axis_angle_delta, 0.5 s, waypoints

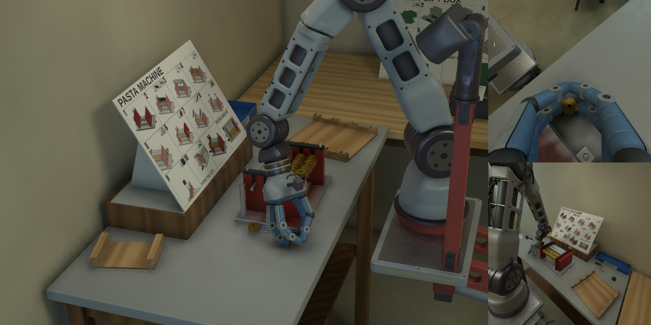R 578 232 24, -34 30 -89, 65 76 1, 0, tips 18 -6 146, 18 5 146, -18 17 146, -18 -18 146. Base. Camera 144 1614 976, 33 -82 -46, -94 -35 -5

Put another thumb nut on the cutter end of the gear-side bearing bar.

position: 0.0 0.0 2.9; rotation: -0.02 0.02 -1.00 1.3; thumb: 0.0 1.2 -0.6; index: 0.0 -1.9 -1.0; middle: 0.0 -2.0 -0.8; ring: 0.0 1.9 -0.8
base: 0.0 0.0 0.0
